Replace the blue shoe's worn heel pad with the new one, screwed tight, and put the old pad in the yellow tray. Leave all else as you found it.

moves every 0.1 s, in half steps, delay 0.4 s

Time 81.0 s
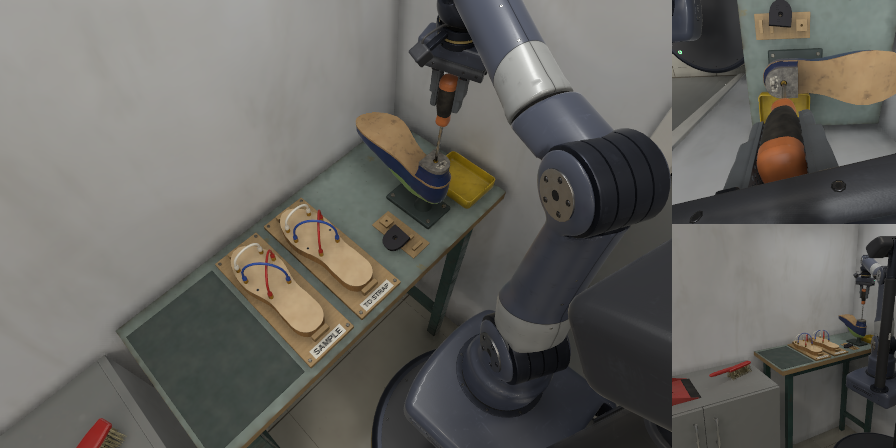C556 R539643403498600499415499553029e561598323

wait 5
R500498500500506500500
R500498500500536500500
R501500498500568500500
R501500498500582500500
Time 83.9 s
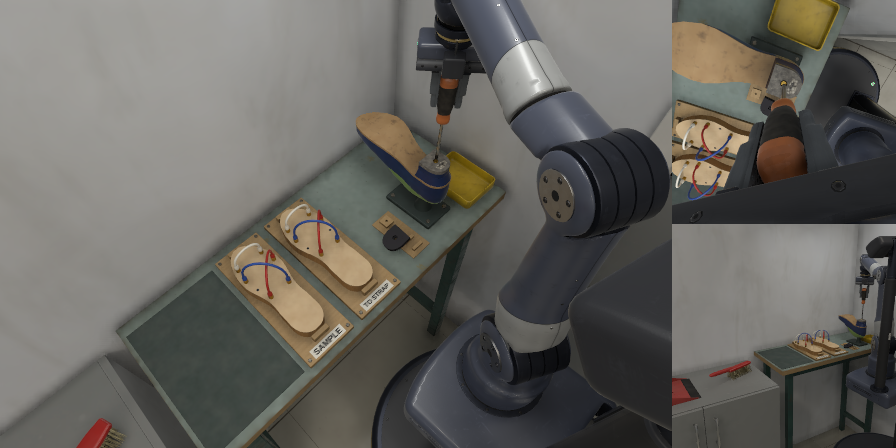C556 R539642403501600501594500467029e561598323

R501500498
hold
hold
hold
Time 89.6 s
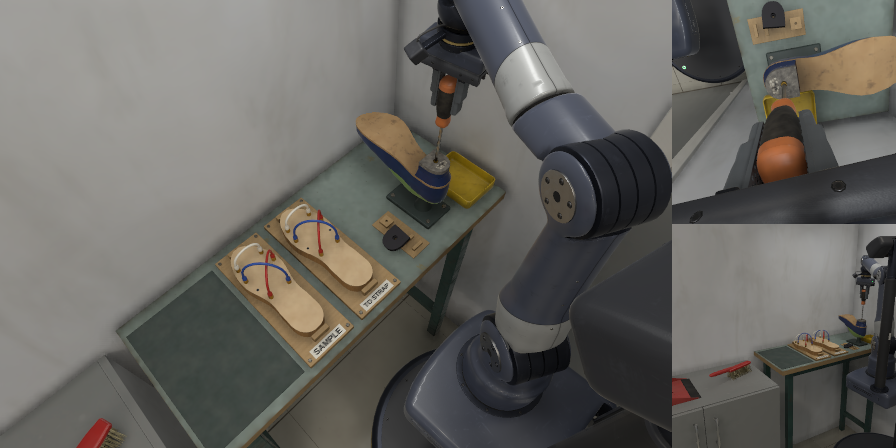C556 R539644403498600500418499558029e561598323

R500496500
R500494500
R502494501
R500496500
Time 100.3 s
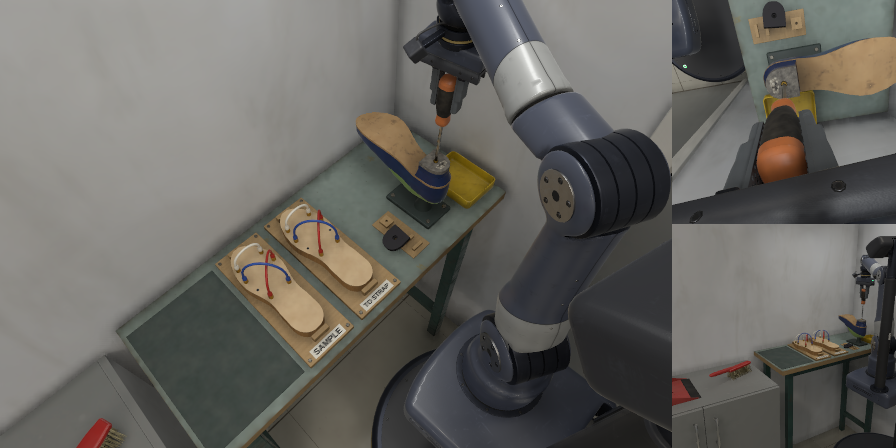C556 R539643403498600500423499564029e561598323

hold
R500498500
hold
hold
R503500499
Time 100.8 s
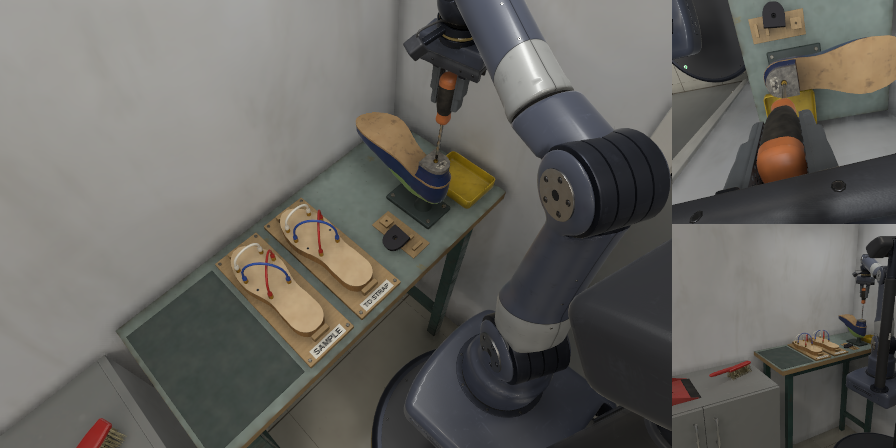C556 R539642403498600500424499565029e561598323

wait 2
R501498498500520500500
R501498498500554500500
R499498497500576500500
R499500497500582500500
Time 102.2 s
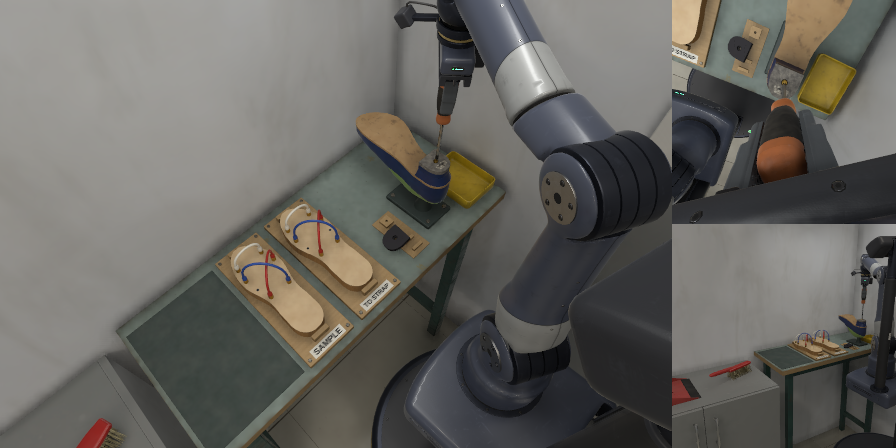C556 R539642403499600501528500596029e561598322

R500500500500584500500
R500500500500584500500
R502500501499582502500
R503498499499584502500
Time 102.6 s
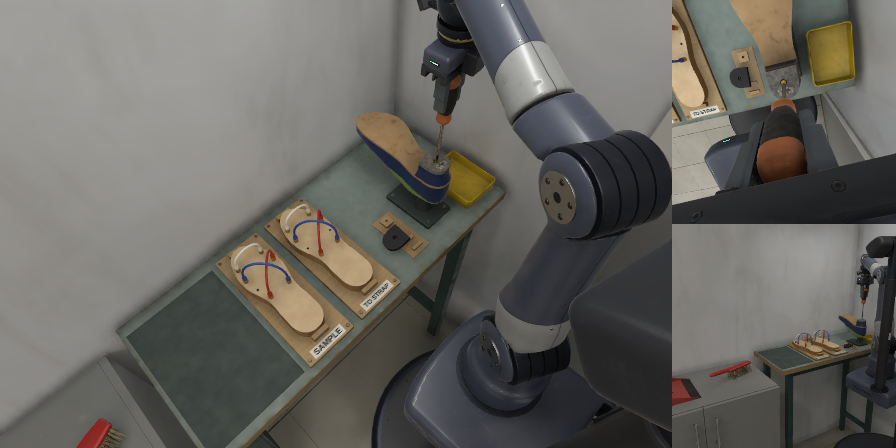C556 R539642403500600501580500561029e561598322

R501498498500584500500
R500500500500586500500
R500500500500586500500
R500500500500584500500
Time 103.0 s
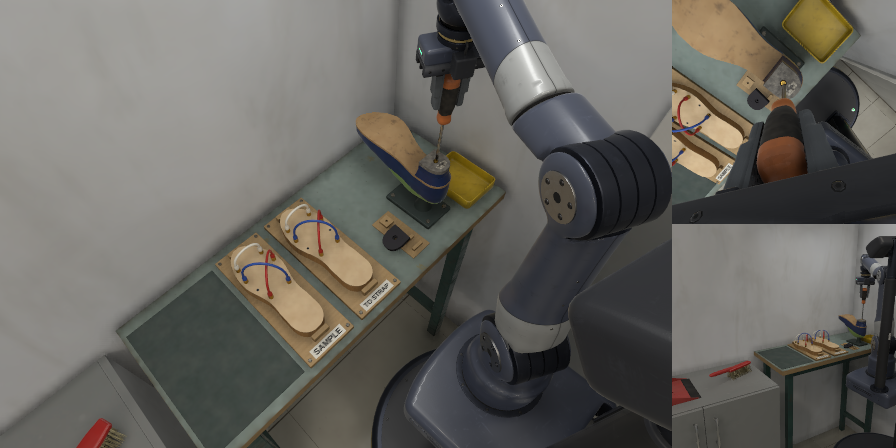C556 R539642403500600501600500501029e561598322

R498498499500562500500
R500498500500532500500
hold
R501500498
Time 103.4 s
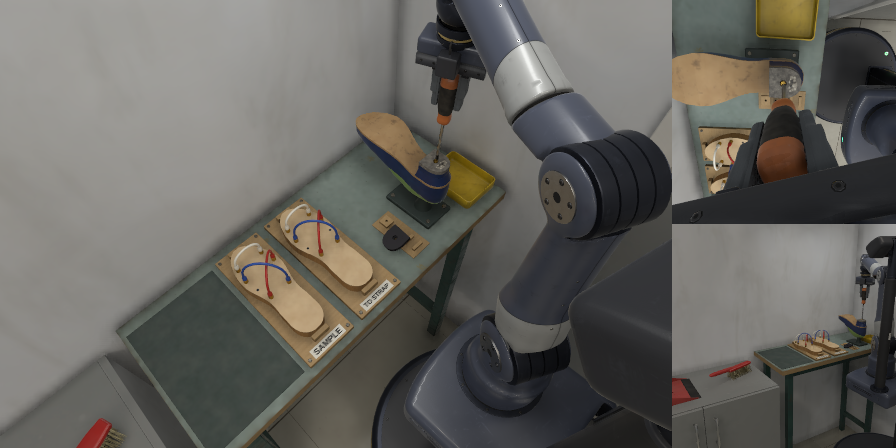C556 R539642403501600501585500447029e561598322

R501500498
hold
hold
hold
hold
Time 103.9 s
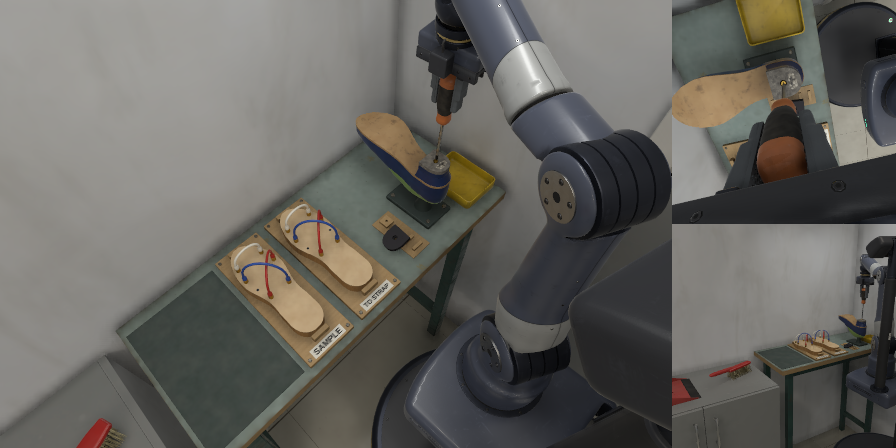C556 R539642403501600501572500430029e561598323

hold
R502498501
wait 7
R500500500
hold
hold
R500498500
hold
hold
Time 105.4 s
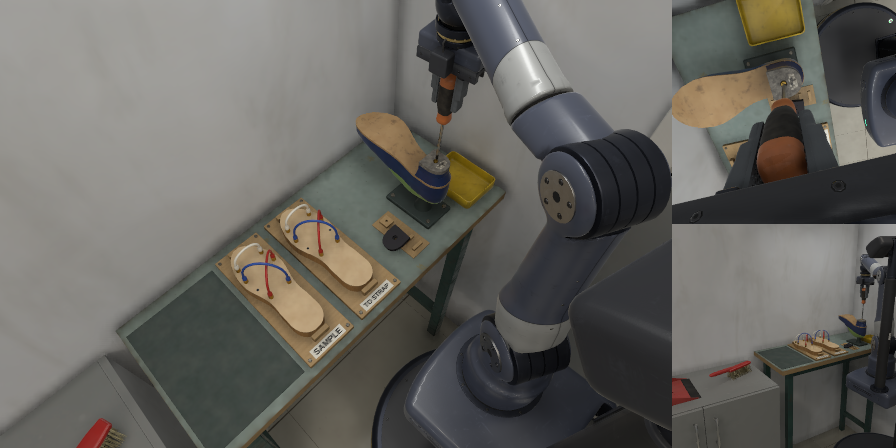C556 R539642403501600501572500430029e561598323

R500500500
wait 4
R501502498
R501504498
R500504500
R500502500
R500504500
R501504498
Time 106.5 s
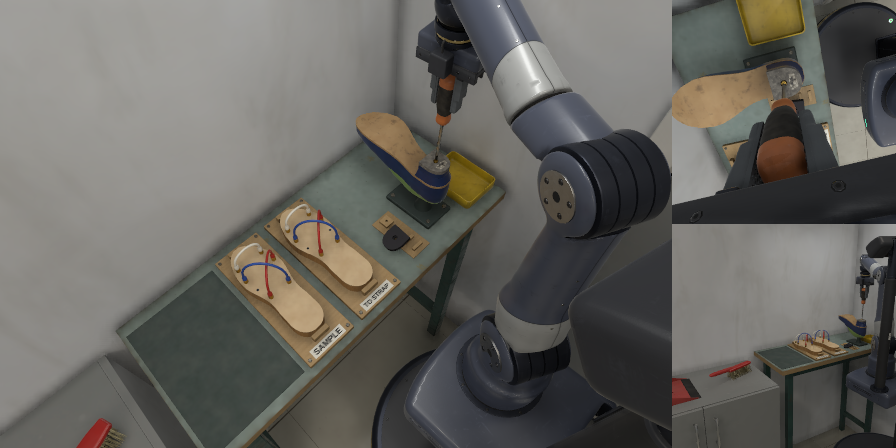C556 R539643403501600501572500430029e561598323

R501506498
hold
R502504501
hold
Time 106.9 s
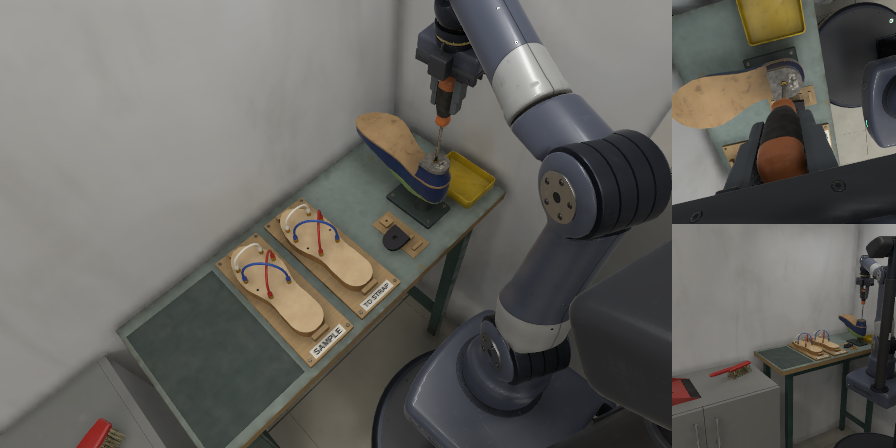C556 R539643403501600501572500430029e561598322

hold
R500504500
R500506500
hold
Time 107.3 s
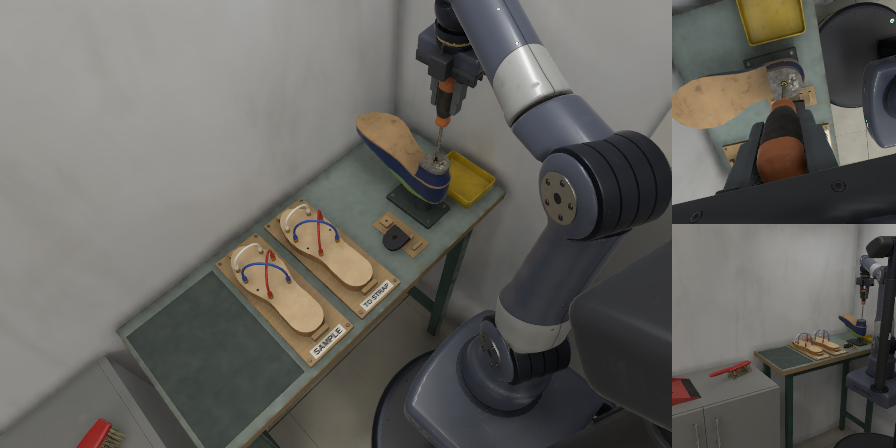C556 R539643403501600501572500430029e561598322

R500508500
R501508498500488500500
R501508498500468500500
R503508504497452501500
R503508504497446501500
R499508502498446499500
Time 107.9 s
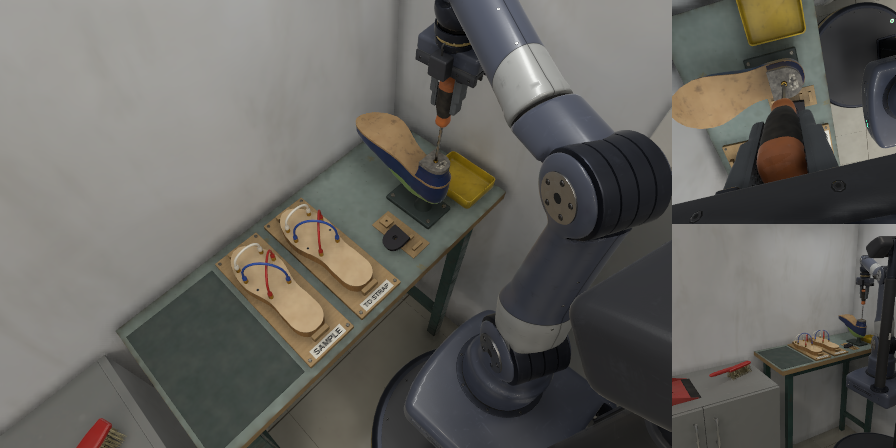C556 R539643403501600501574500433029e561598322

R498506499501448498500
R502508501500446500500
R501508498500446500500
R502508501500446500500
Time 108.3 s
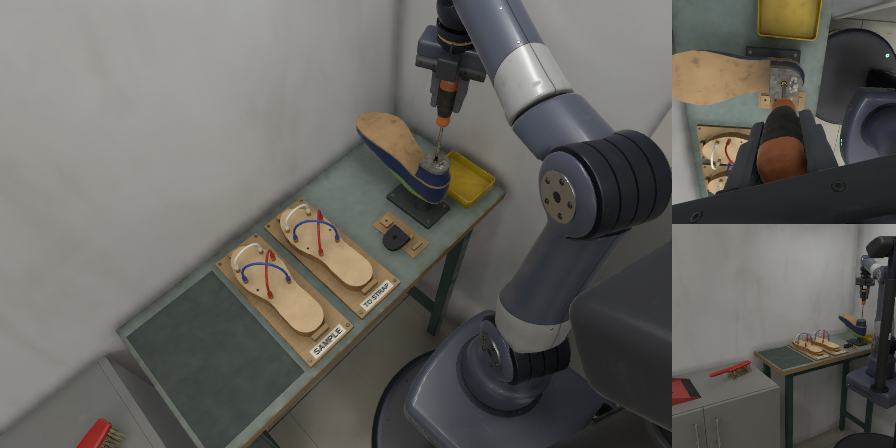C556 R539643403500600501593500464029e561598323

R499506502498446499500
R501508503498446499500
R498508499501446498500
R500508500500446500500
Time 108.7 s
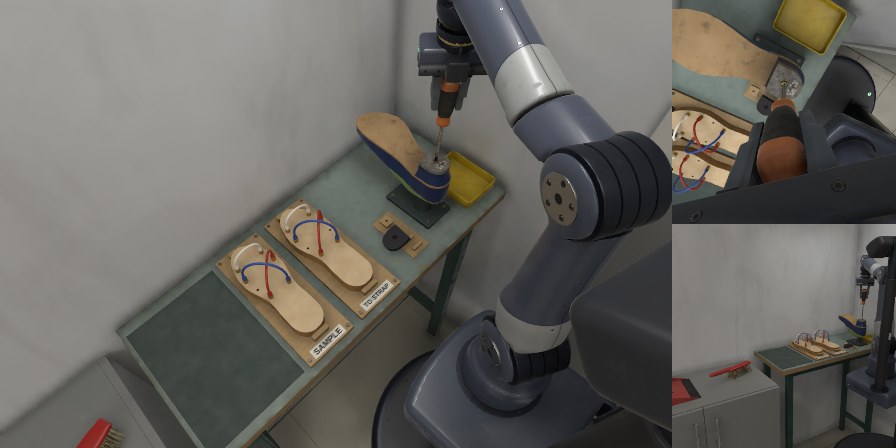C556 R539643403500600502600500499029e561598322

R502508501500448500500
R500506500500448500500
R502508501500446500500
R502508501500446500500
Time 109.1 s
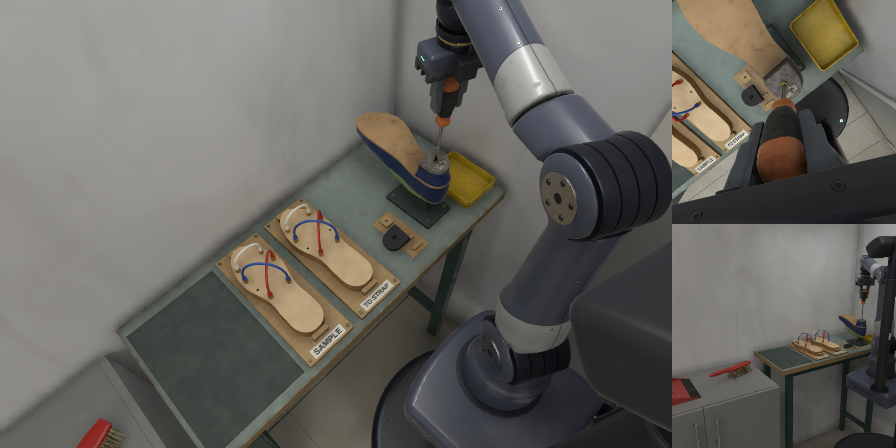C556 R539643403500600502592500538029e561598322

R502508501500446500500
R498508499501446498500
R498508499501448498500
R502508501500448500500
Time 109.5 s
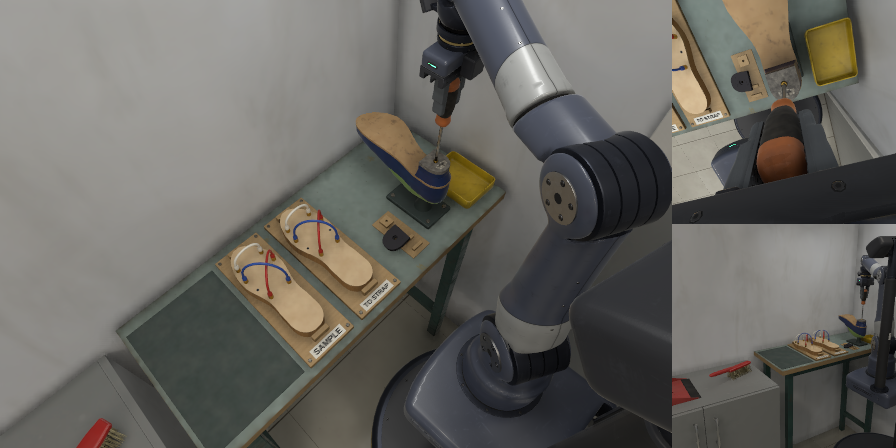C556 R539643403498600501566500575029e561598322

R499506502498448499500
R501508503498446499500
R502508501500446500500
R500508500500446500500
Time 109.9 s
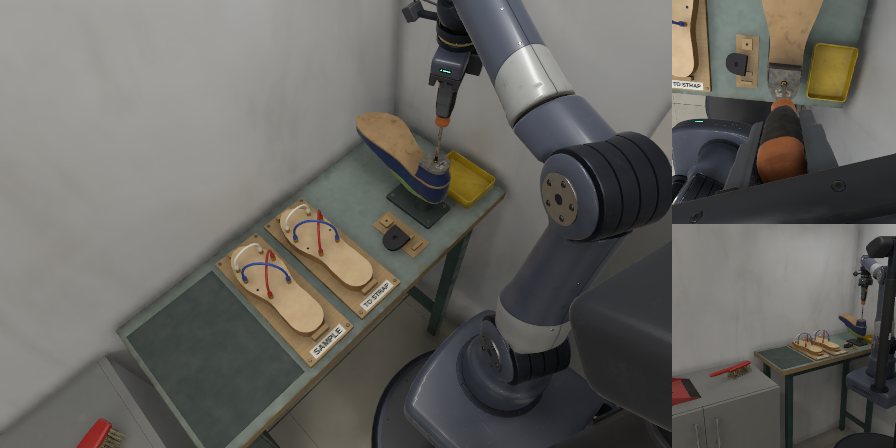C556 R539643403498600501533499595029e561598322

R498508499501446498500
R502506501500448500500
R500508500500446500500
R500508500500446500500
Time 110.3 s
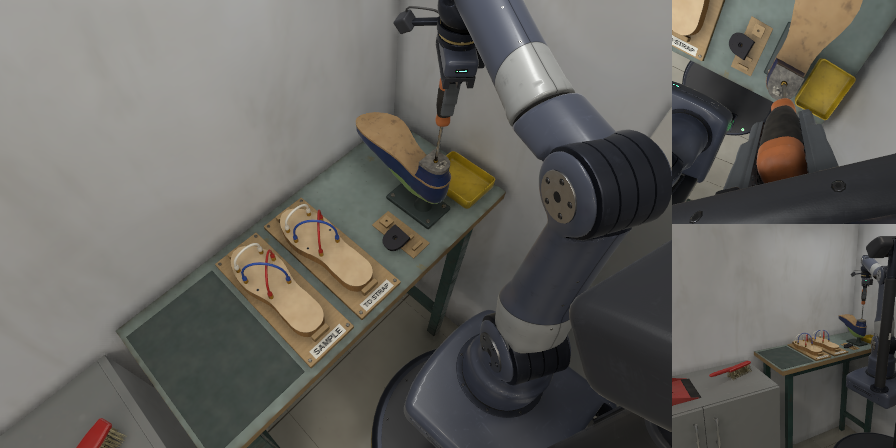C556 R539643403498600500492499600029e561598323

R500506500500446500500
R500508500500446500500
R500508500500446500500
R500502500500460500500
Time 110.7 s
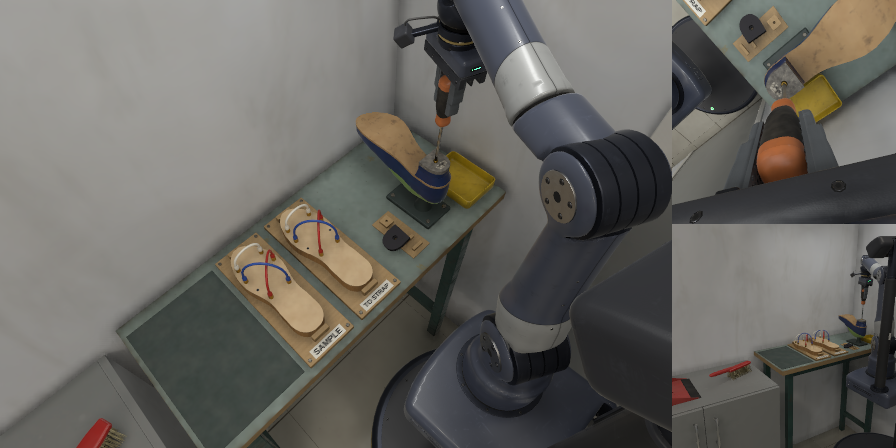C556 R539643403498600500459499591029e561598323

R501496498500486500500
R501496498500502500500
R500496500500508500500
R499498502498508499500
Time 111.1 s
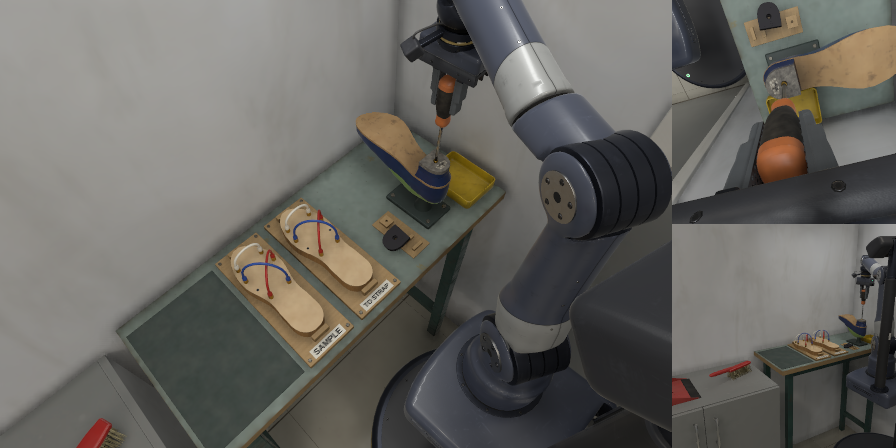C556 R539643403499600500426499567029e561598323

R499496502
R502494501
R502494501
R500496500
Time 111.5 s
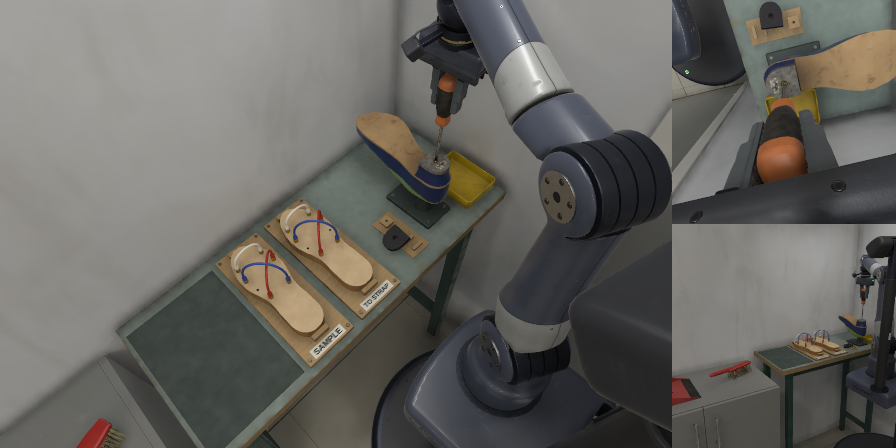C556 R539643403499600500428500570029e561598323

hold
R501498498
hold
hold
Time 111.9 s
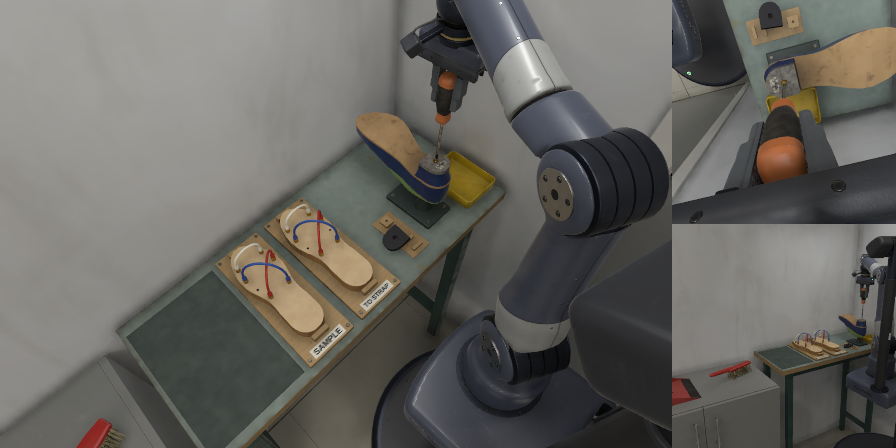C556 R539642403499600499429500570029e561598324

R502500501
hold
R501500503
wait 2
R501498498
hold
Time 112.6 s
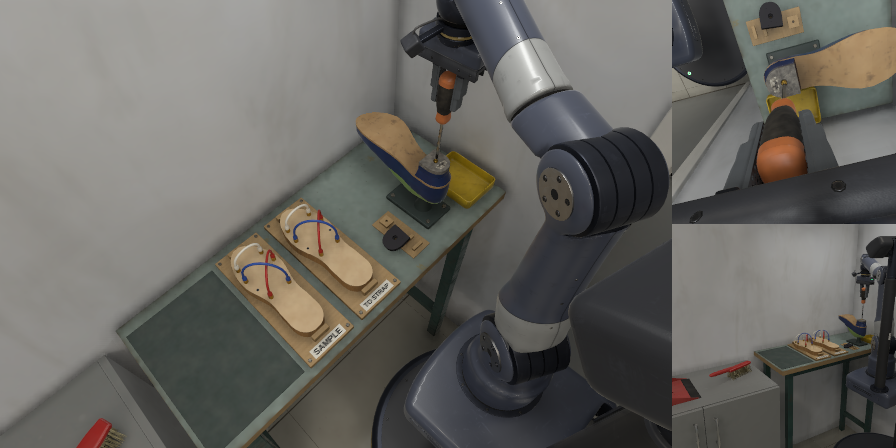C556 R539642403499600499429500570029e561598324

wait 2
R500502500
hold
R500502500
R503502499
R503504499
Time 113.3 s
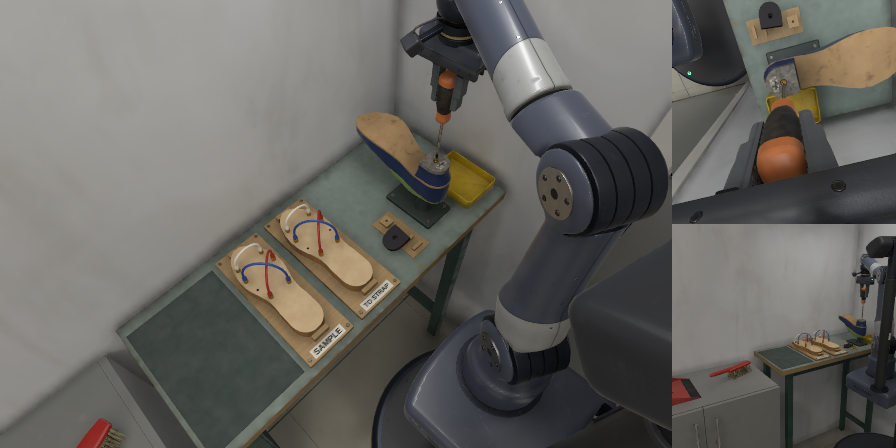C556 R539642403499600499429500570029e561598324

hold
R500502500
R500502500
R500502500
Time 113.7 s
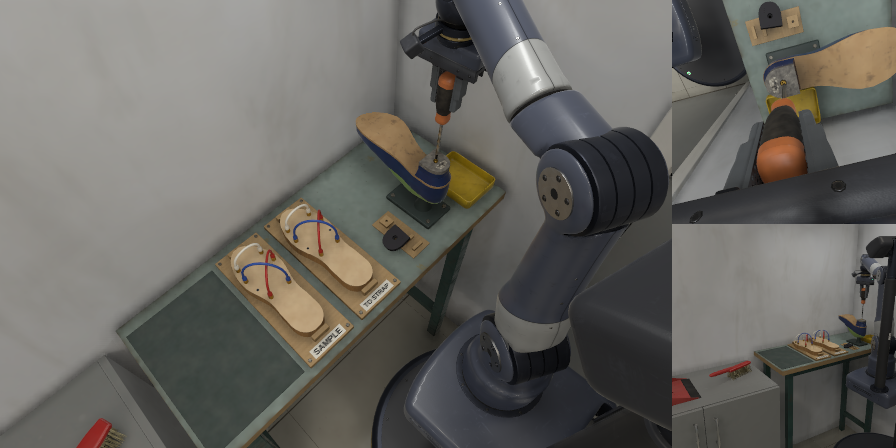C556 R539642403499600499429500570029e561598323

R500504500
R503502499502500501500
R502496501500500500500
hold
hold
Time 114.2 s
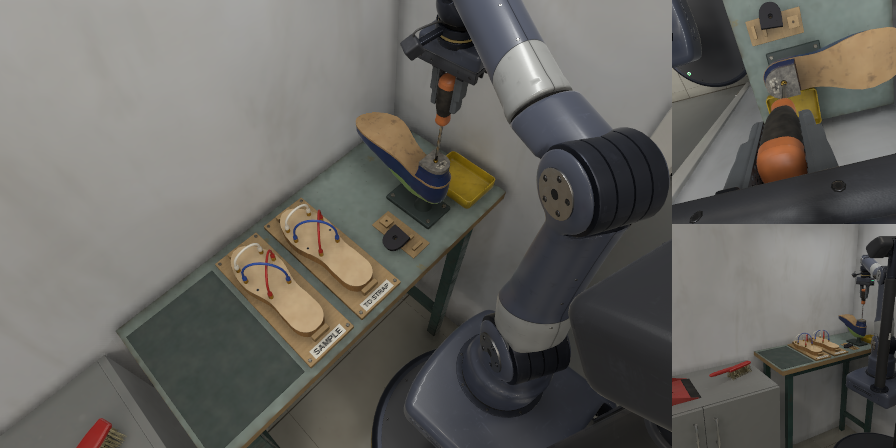C556 R539643403499600499429500570029e561598324

hold
hold
hold
R500496500
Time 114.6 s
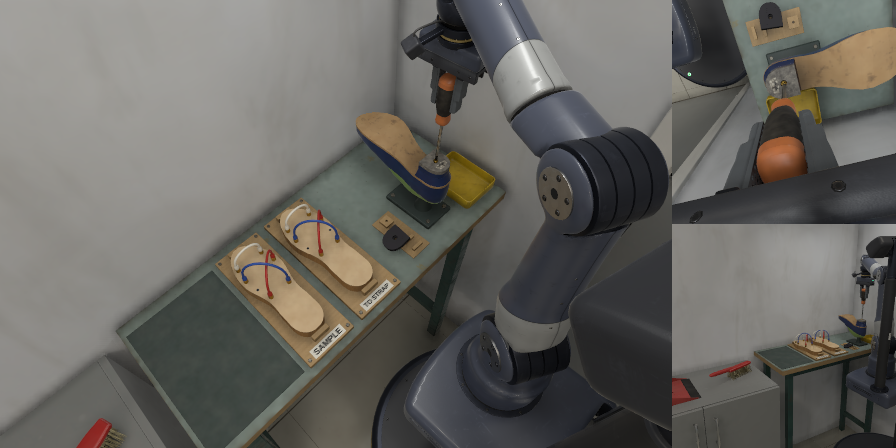C556 R539643403499600499429500570029e561599324

R500494500
R504494497502500501500
hold
hold
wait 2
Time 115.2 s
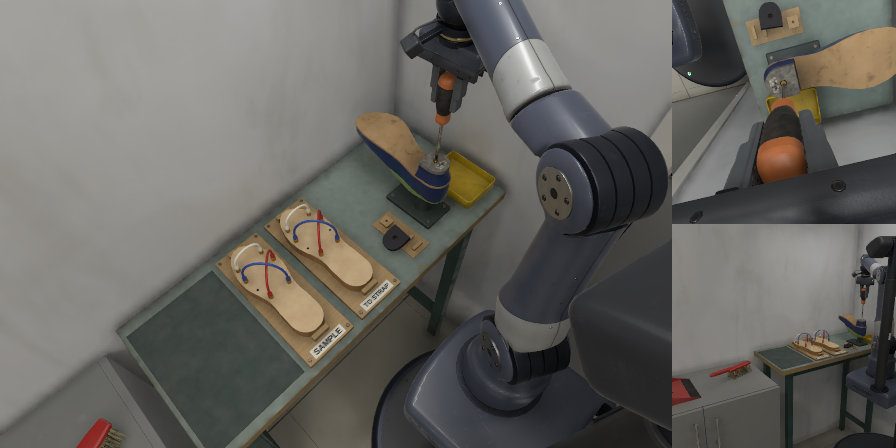C556 R539642403499600499429500570029e561598323

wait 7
R498498499
hold
hold
hold
hold
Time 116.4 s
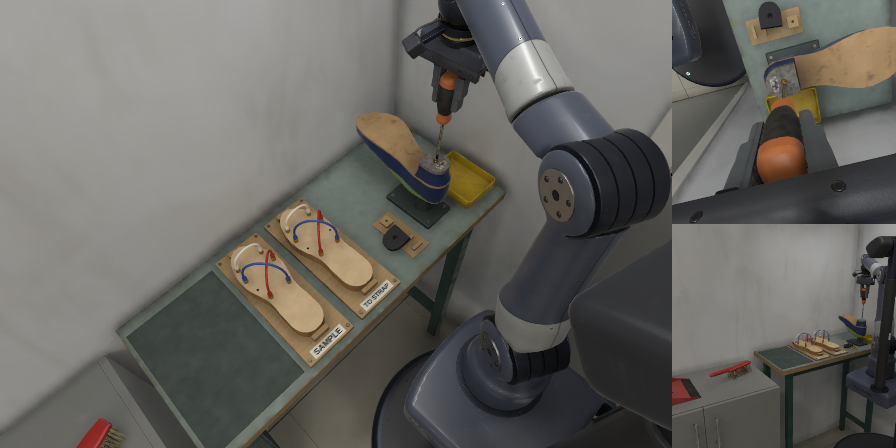C556 R539642403498600500429499570029e561598323

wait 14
R500498500
R501494498
R501492498
R503492499
R503494499
hold
hold
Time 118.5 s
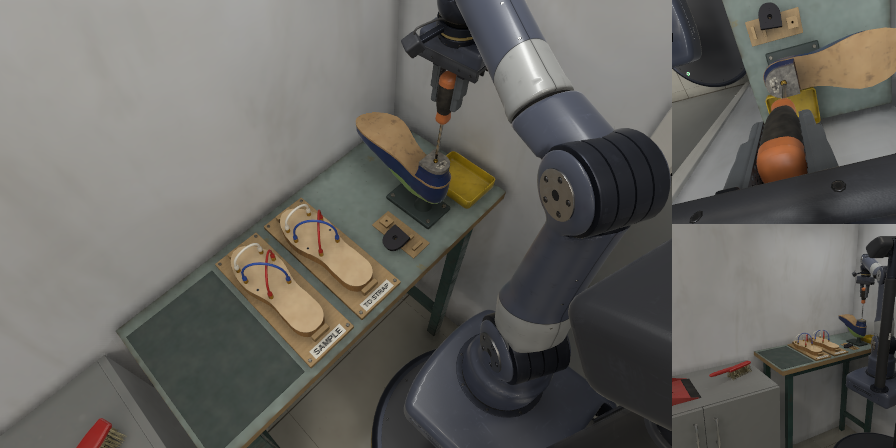C556 R539641403498600500429499570029e561598323

R500498500
R500498500500520500500
R500498500500554500500
R500498500500576500500
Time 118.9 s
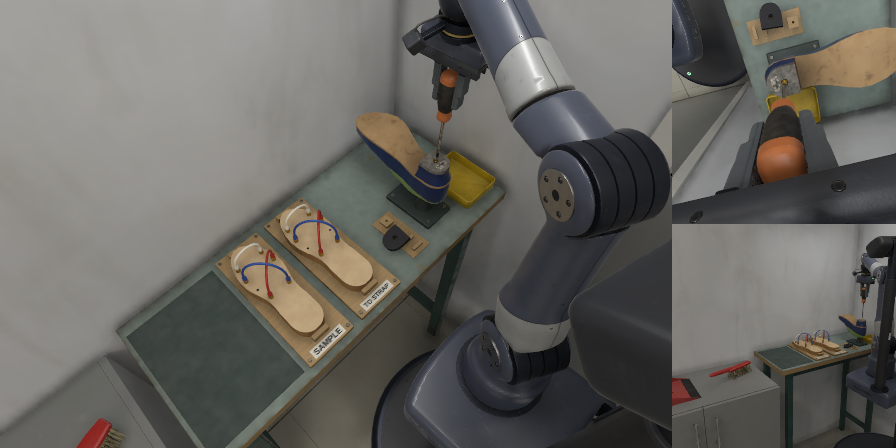C556 R539640403498600500429499570029e561598323

R500500500500582500500
R500500500500584500500
R502498501499584502500
R502498501499584502500
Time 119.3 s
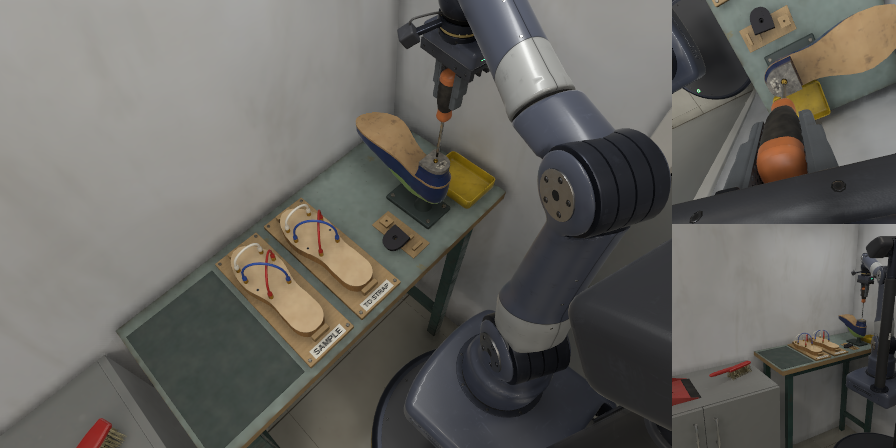C556 R539640403498600500450499586029e561598323

R499498502498584499500
R499500502498584499500
R499500497500584500500
R501500498500582500500
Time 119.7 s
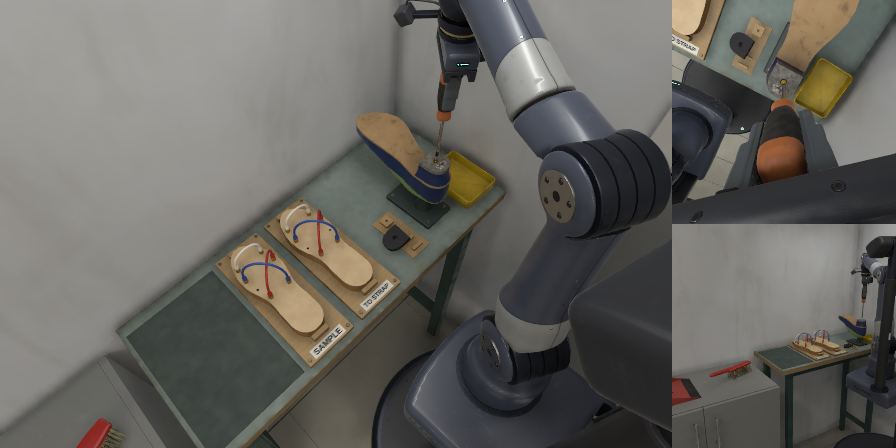C556 R539640403498600501511499599029e561598323

R501498498500582500500
R503498499499584502500
R503500499499584502500
R500500500500586500500
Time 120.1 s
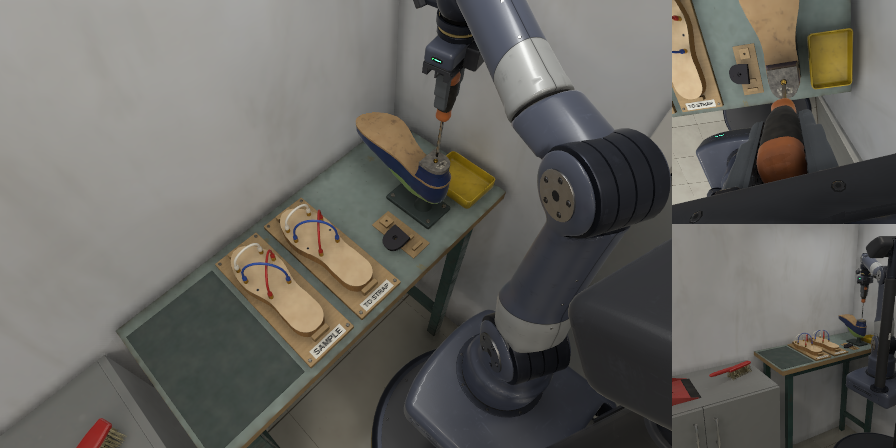C556 R539640403500600501574500568029e561598323

R500500500500584500500
R501500498500582500500
R501498498500586500500
R500498500500584500500
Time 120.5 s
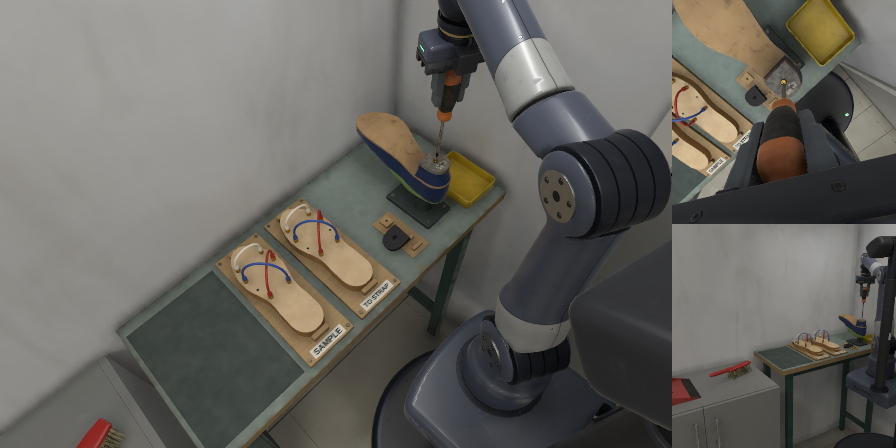C556 R539640403500600501600500509029e561598323

R502500501499584502500
R503500499499564502500
R501498498500532500500
hold
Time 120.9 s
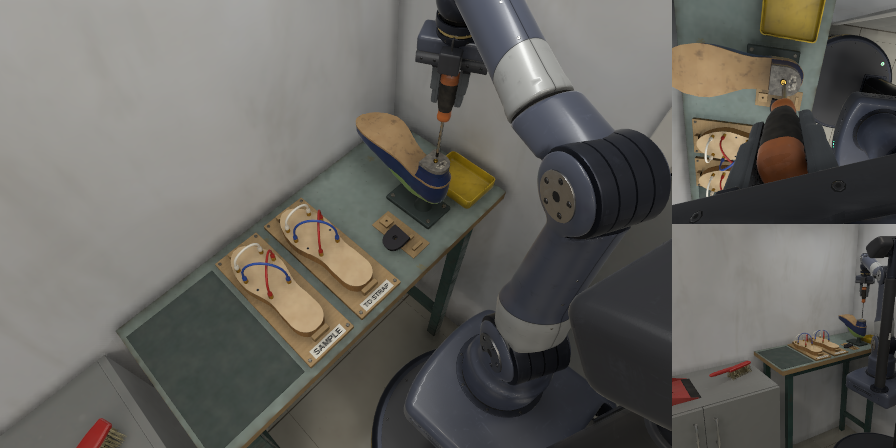C556 R539640403501600501585500448029e561598323

hold
R502500501500500500500
hold
hold
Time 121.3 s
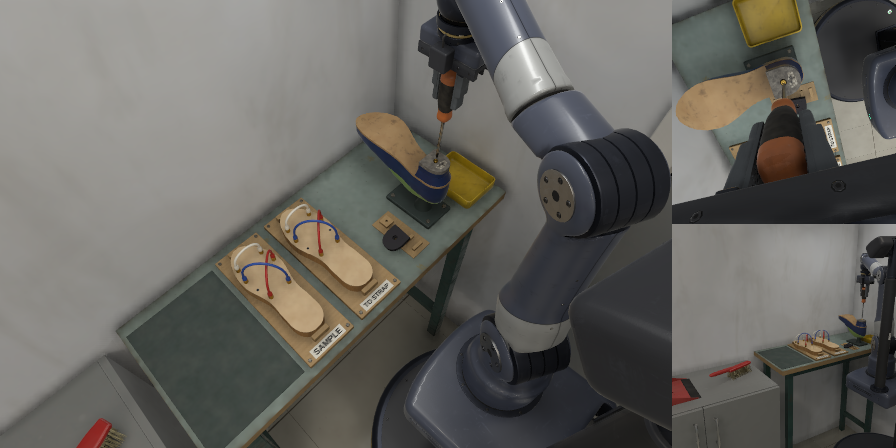C556 R539640403500600500567500425029e561598323

hold
hold
hold
R500498500
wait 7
R500500500
R500502500
R500504500
R502504501
R503504499
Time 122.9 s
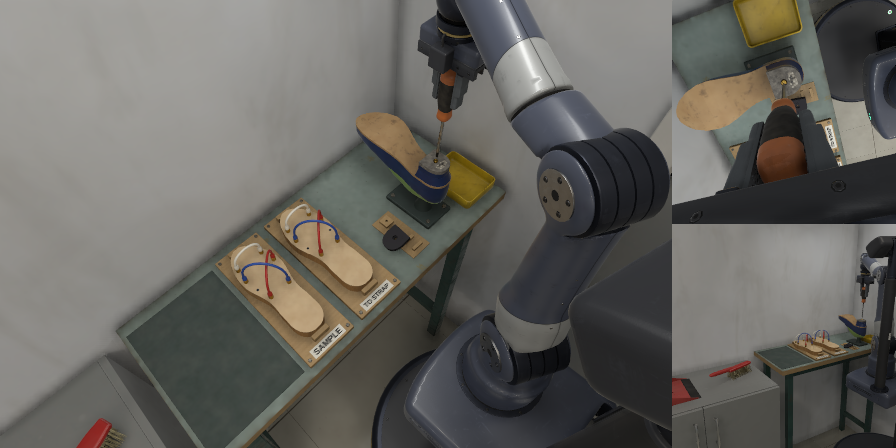C556 R539640403500600500567500425029e561598323

R501504498
R501504498
R500504500
R500504500
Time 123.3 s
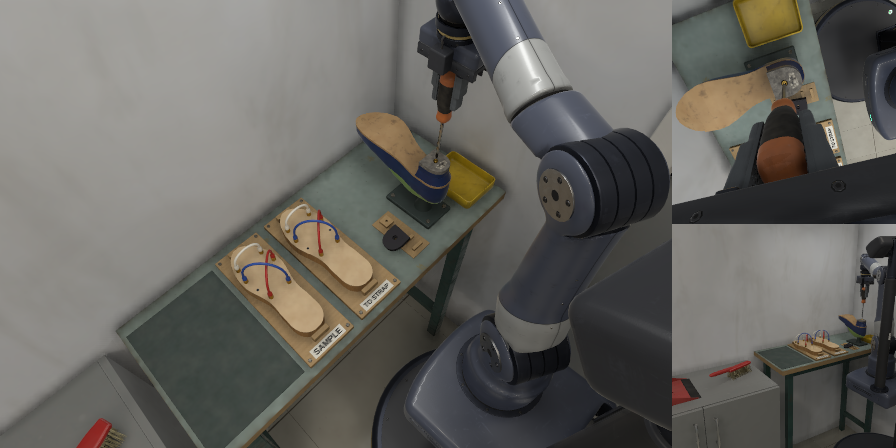C556 R539642403500600500567500425029e561598323

R500504500
R501502498
R501502498
R503504499
